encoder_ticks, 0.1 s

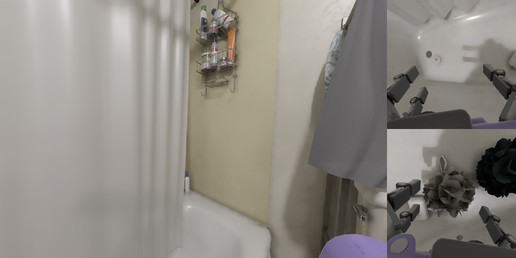R joints 64 46 -34 65 45 -64 69, 633 -299 145, 4 -4 -100, -71 -71 -1, 127. L joints 58 7 -26 105 -29 -105 37, 602 41 363, 43 35 -83, 17 -94 -31, 128. Torso joints 58. Head -50 5. Camera 281 -70 1025, 64 -76 -9, -77 -64 0
2781,2570,1665,2786,2557,1325,2832,127,2706,2126,1749,3248,1721,854,2464,128,58,1479,2105

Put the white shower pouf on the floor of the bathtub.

2780,2572,1666,2792,2557,1322,2834,128,2706,2126,1749,3248,1721,854,2464,128,58,1479,2106
